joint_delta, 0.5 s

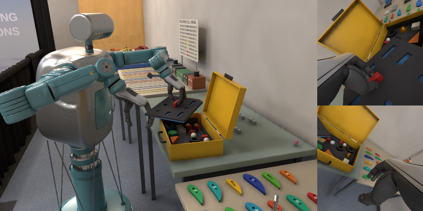R joints 104 90 -75 139 74 -77 51, 426 -334 981, 0 0 -100, 100 0 0, 50, tips 15 14 125, 21 80 125, 4 80 125. L joints 104 35 -89 121 58 -80 74, 502 76 926, -2 2 -100, -97 26 2, 8, tips 15 -35 124, 21 -58 125, 4 -58 125. Torso joints 212. Base. Camera 684 -1173 1347, -20 92 -33, 98 20 -5

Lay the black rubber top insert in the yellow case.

R500501500500500500500501t500500500 L538401533416546420558492t503474489i499518492m501510495 B500500500
